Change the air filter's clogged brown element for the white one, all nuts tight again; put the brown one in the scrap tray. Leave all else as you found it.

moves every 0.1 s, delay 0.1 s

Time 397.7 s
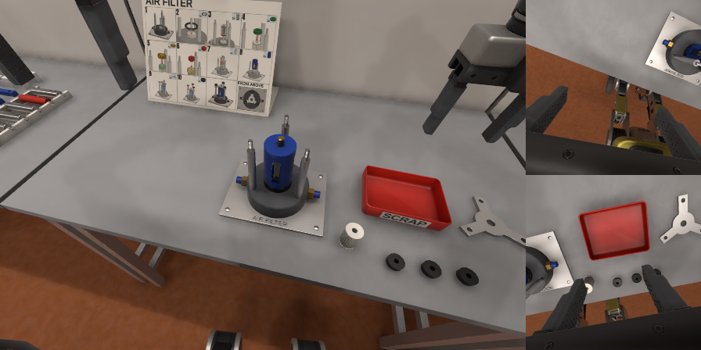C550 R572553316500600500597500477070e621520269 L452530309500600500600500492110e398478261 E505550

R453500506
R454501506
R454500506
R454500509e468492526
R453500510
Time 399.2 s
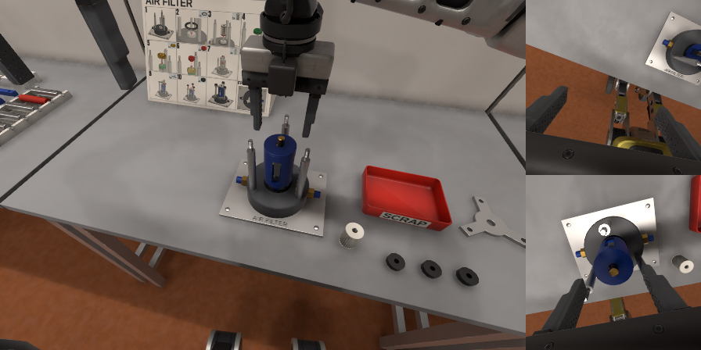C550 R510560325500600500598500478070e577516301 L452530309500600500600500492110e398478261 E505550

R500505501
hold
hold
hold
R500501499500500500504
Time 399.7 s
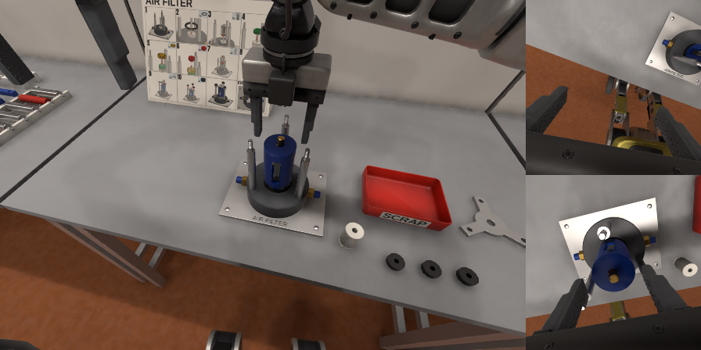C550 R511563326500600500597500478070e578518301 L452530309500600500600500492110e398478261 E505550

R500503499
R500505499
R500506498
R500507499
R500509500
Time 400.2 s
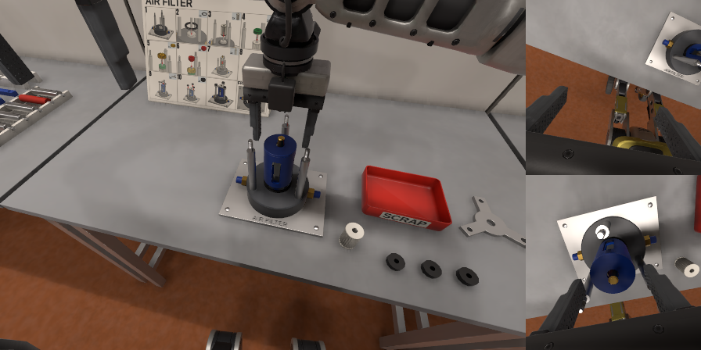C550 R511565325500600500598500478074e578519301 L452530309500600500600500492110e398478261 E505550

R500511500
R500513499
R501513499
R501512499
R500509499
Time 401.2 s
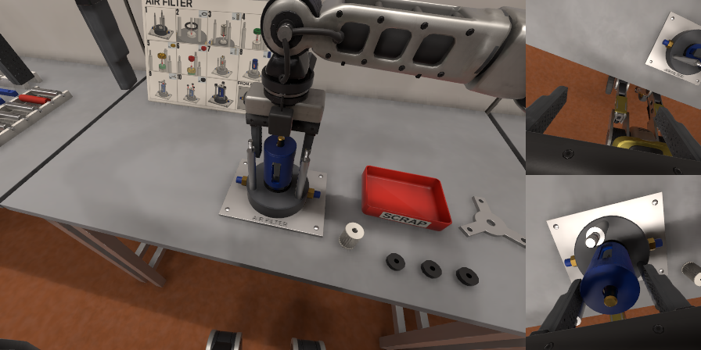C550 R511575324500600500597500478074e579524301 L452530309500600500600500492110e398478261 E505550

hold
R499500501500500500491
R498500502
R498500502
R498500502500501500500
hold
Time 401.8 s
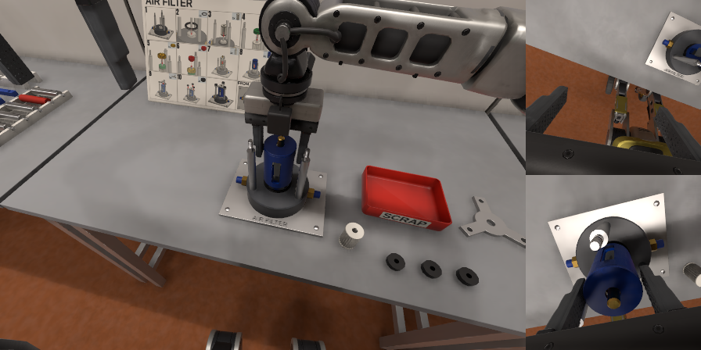C550 R510575325500600500597500478065e578524301 L452530309500600500600500492110e398478261 E505550

hold
hold
R500500500500500500496
hold
R500500500500500500496
hold
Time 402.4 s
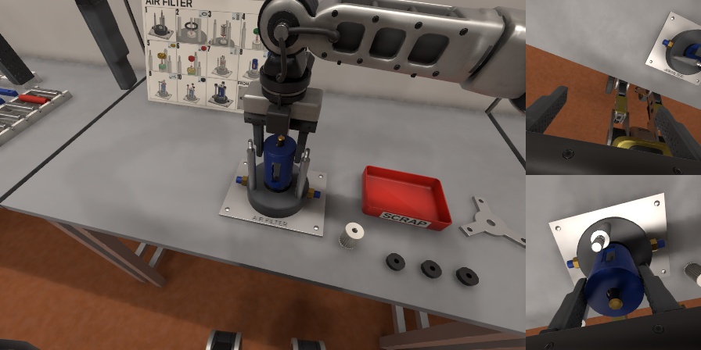C550 R510575325500600500597500477061e578524301 L452530309500600500600500492110e398478261 E505550

R500500500500500500496
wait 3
R500499500
R500498500
R500496500
R500495499
R500494499
R500495500
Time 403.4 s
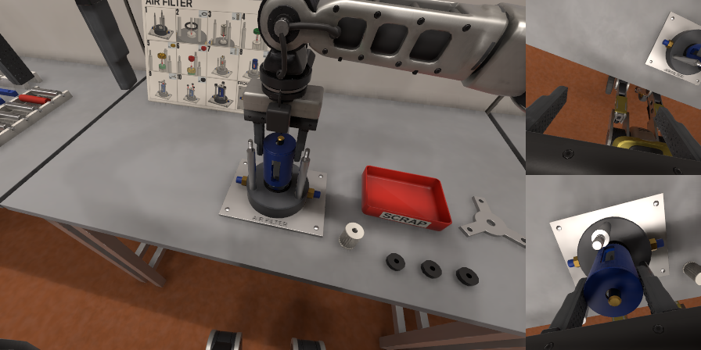C550 R510574325500600500597500477059e578523301 L452530309500600500600500492110e398478261 E505550

R500495501
R499495501
R499494500
R499494499
R500495499
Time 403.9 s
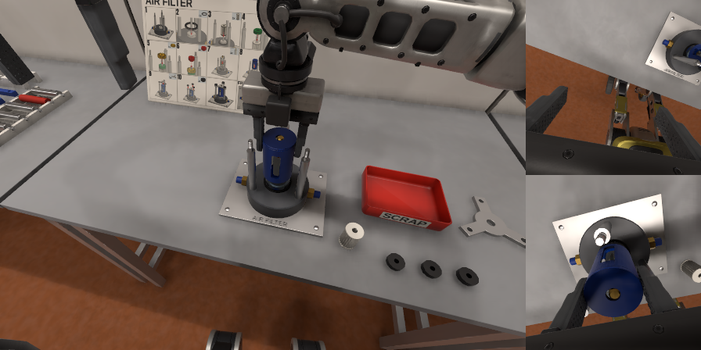C550 R510571325500600500597500477059e578522301 L452530309500600500600500492110e398478261 E505550

R500495500
R501495500
R501494500
R500494500
R500494500
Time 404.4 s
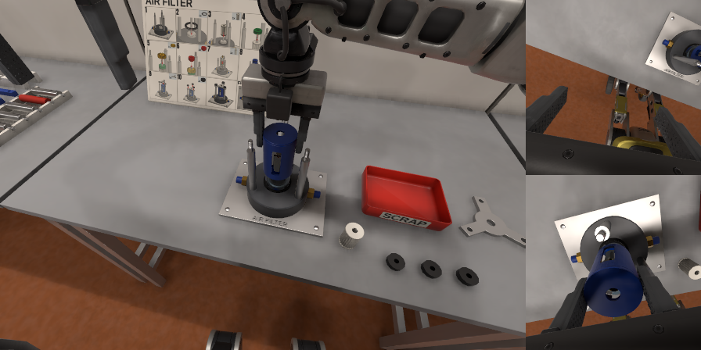C550 R510568325500600500597500477059e578521301 L452530309500600500600500492110e398478261 E505550

R500496500
hold
hold
hold
R500496500
R500492500e499492499
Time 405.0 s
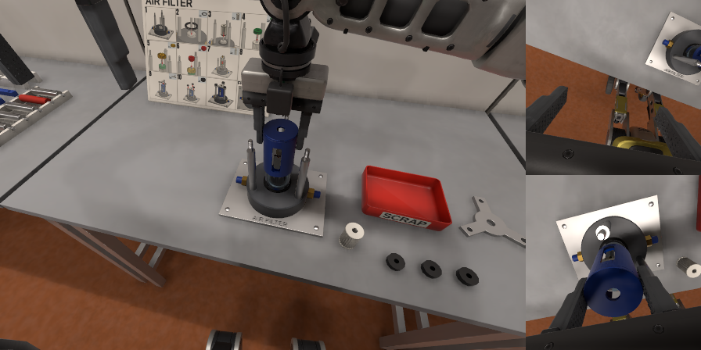C550 R510566325500600500597500477059e578520301 L452530309500600500600500492110e398478261 E505550

R500488500
R499486500
R499483500
R500482500
R500482500
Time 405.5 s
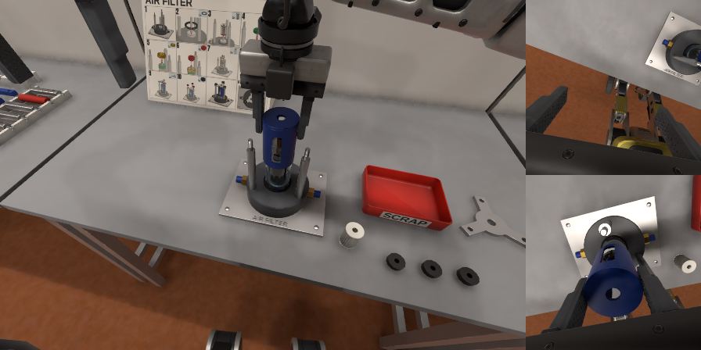C550 R510560325500600500597500477059e577515301 L452530309500600500600500492110e398478261 E505550

R500482500
R500482500
R500482500
R500484500e498485497
R500485501e498481495
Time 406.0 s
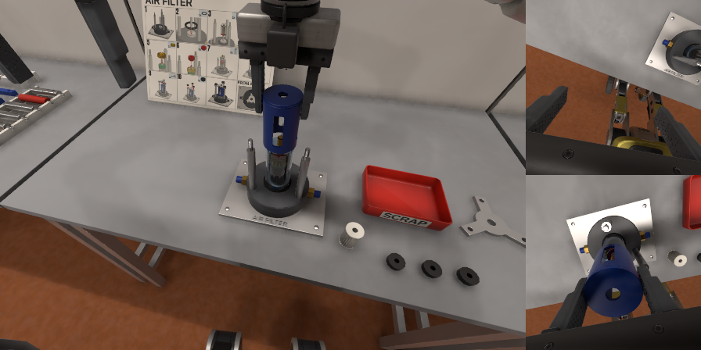C550 R510550325500600500597500477059e576510300 L452530309500600500600500492110e398478261 E505550

R500487501
R500489500
R500492500
R500495500
hold
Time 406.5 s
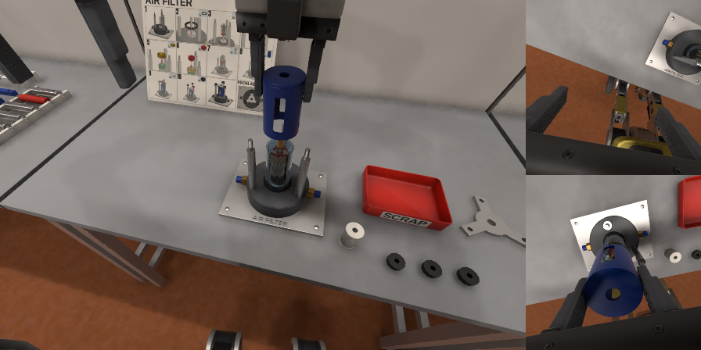C550 R510543325500600500597500477059e575504298 L452530309500600500600500492110e398478261 E505550

hold
hold
R504499500
R507499501
R512498503
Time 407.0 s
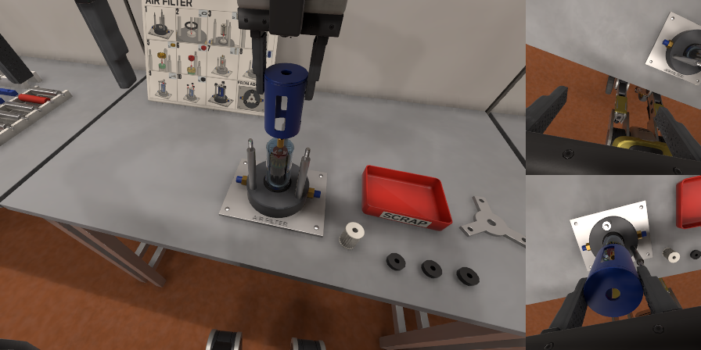C550 R511543326500600500597500477059e575504298 L452530309500600500600500492110e398478261 E505550

R516497504
R523496505e517491491
R528497505
R533497507
R537500509e525502490
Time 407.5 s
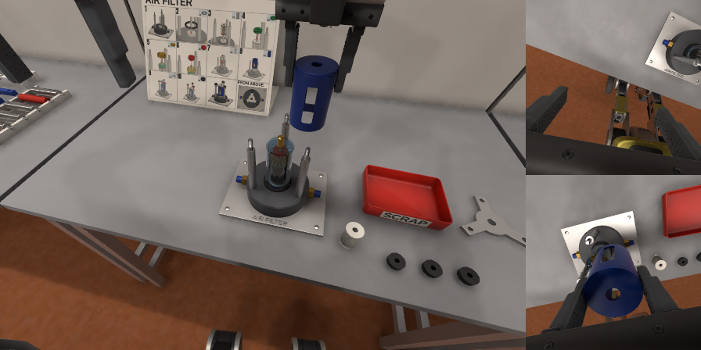C550 R523541328500600500597500477059e583502295 L452530309500600500600500492110e398478261 E505550

R542503512
R546506513
R548509513
R548510514
R547509513
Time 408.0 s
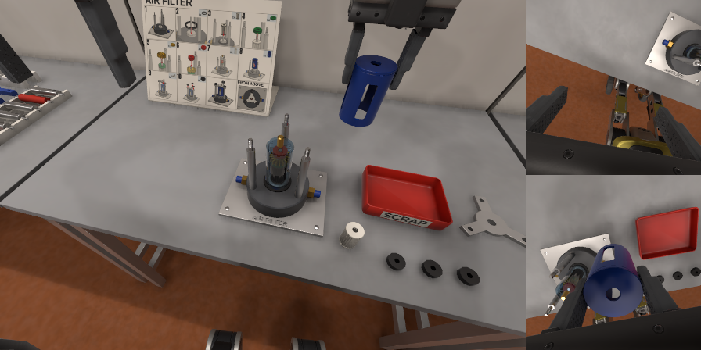C550 R546544335500600500597500477059e597506289 L452530309500600500600500492110e398478261 E505550

R547507511
R547506511
R547506511e516503487
R546506511
R546506511
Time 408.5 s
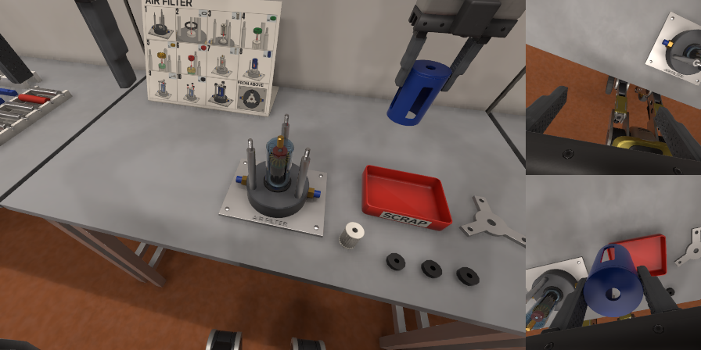C550 R572548341500600500597500477059e608510282 L452530309500600500600500492110e398478261 E505550

R546510511
R544515511
R539523511
R533531511
R525538509
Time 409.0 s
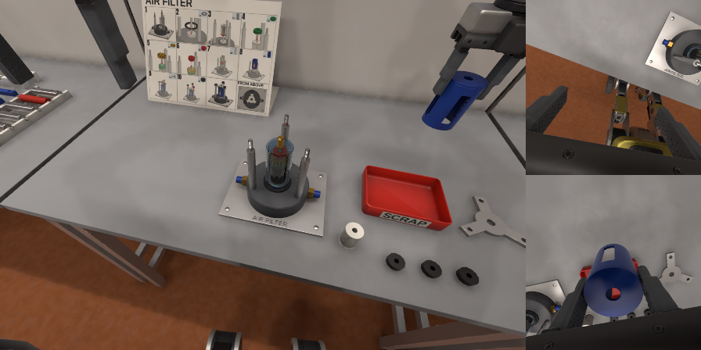C550 R593555346500600500597500477059e613515279 L452530309500600500600500492110e398478261 E505550

R518541506
R510540502
R504538500
R500533500
R499528501
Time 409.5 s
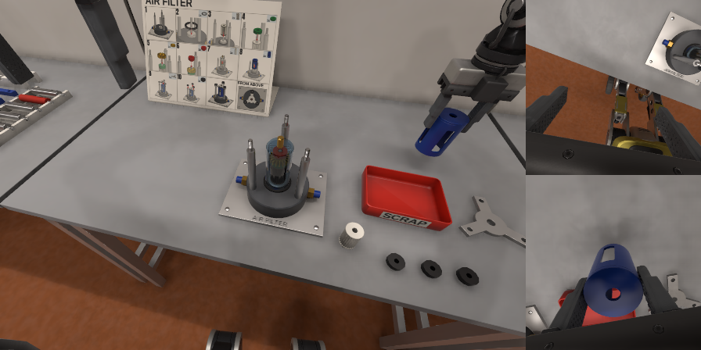C550 R601578349500600500597500477059e615524278 L452530309500600500600500492110e398478261 E505550

R499522501
R500517501
R500509500
R500503500
hold
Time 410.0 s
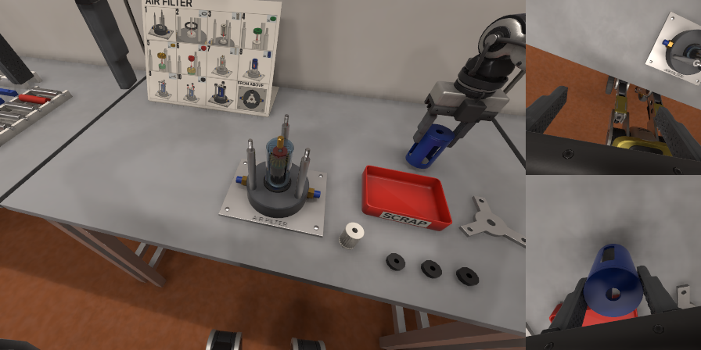C550 R601587349500600500597500477059e615528279 L452530309500600500600500492110e398478261 E505550

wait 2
R500500500
R499501500
R499502499
R499502499
R499502499
R499503499
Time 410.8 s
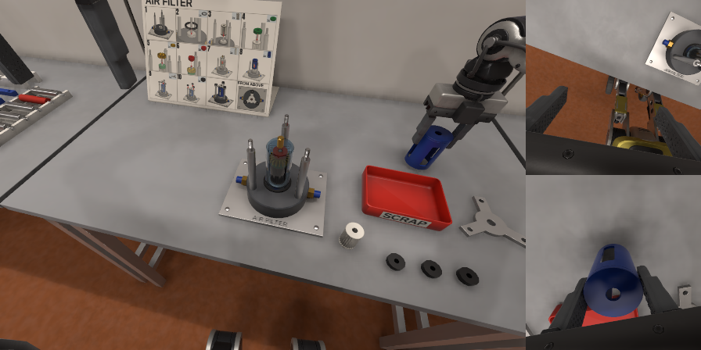C550 R601588349500600500597500477059e615529278 L452530309500600500600500492110e398478261 E505550

hold
R500502500
R500502500
R500502501
R500502501
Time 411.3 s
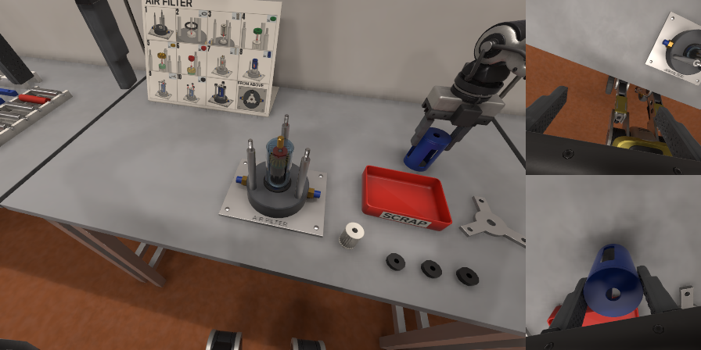C550 R601589349500600500597500477059e615529278 L452530309500600500600500492110e398478261 E505550

R499502501
hold
R500502500
R500502500
R500503500
